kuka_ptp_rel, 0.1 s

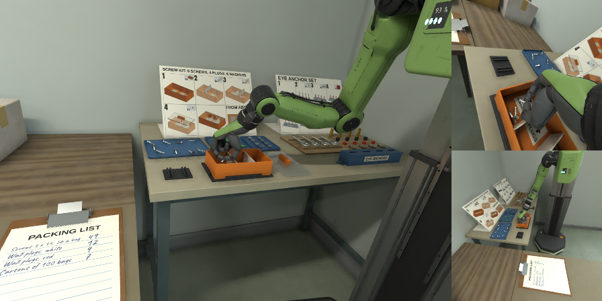R joints -11 23 115 -79 51, 403 -304 835, -3 9 -100, 76 -65 -8, 0, tips 18 37 106, 19 53 108, 6 44 66, -10 42 58. Torso joints 773. Base. Camera 555 384 1156, -20 -90 -37, -98 17 11

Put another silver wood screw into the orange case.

PTP_REL {A1 0.08, A2 -0.02, A3 0.15, A4 -0.22, A5 -0.04}
GRIP(0.4)
SET_thumb({thumb_x 0.0, thumb_y -1.5, thumb_z 0.0})
SET_index({index_x 0.0, index_y 1.5, index_z 0.5})
SET_ring({ring_x 0.0, ring_y -0.1, ring_z -1.9})
